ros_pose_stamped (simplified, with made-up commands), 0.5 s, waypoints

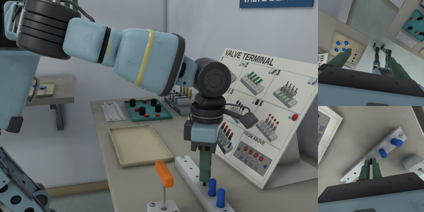R 311 -715 50, 0 0 -100, -71 -71 0, 9. L 330 279 391, 0 0 -100, 0 -100 0, 110. Base. Camera -84 -1206 381, 48 83 -28, 87 -50 -1
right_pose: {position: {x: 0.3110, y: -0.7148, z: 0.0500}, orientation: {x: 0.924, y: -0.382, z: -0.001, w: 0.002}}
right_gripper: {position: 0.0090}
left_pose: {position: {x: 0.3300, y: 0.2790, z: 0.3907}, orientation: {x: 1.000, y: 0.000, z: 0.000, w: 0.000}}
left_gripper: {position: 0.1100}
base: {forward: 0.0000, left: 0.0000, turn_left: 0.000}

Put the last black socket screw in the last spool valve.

right_pose: {position: {x: 0.3160, y: -0.7062, z: 0.1200}, orientation: {x: 0.924, y: -0.382, z: -0.001, w: 0.002}}
right_gripper: {position: 0.0000}
left_pose: {position: {x: 0.3292, y: 0.2783, z: 0.3909}, orientation: {x: 1.000, y: 0.000, z: 0.000, w: 0.000}}
base: {forward: -0.0003, left: -0.0003, turn_left: 0.000}
